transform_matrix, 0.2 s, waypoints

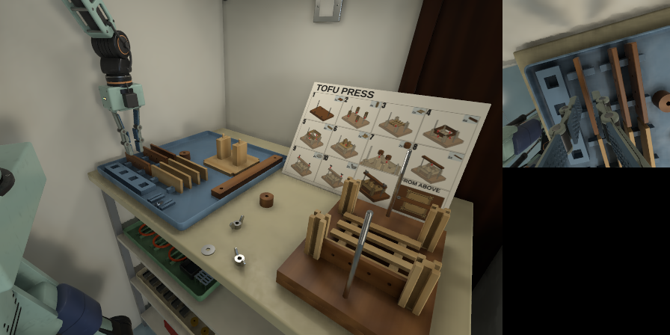R 272 405 81, 0 -1 -100, 93 37 0, 19. Base. Camera 232 -384 382, 45 77 -46, 87 -49 2
matrix: -0.367 0.930 0.003 0.272 0.930 0.367 -0.005 0.405 -0.006 0.001 -1.000 0.081; gripper: 0.019
base: 0.000 0.000 0.000

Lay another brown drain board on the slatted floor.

matrix: -0.367 0.930 0.004 0.273 0.930 0.367 0.001 0.404 0.000 0.004 -1.000 0.079
